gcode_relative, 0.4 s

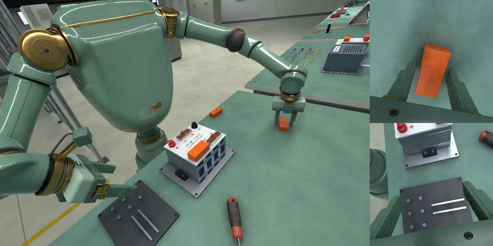R 362 -289 196, 0 62 -79, 100 0 0, 90. L 552 363 23, 1 0 -100, 94 33 1, 46. Base. Camera 680 -335 504, -61 55 -57, 73 66 -15

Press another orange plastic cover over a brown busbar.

T2 G91 G1 X0.3 Y-0.1 Z0.3 A0.0 B0.0 C0.0 S43.4
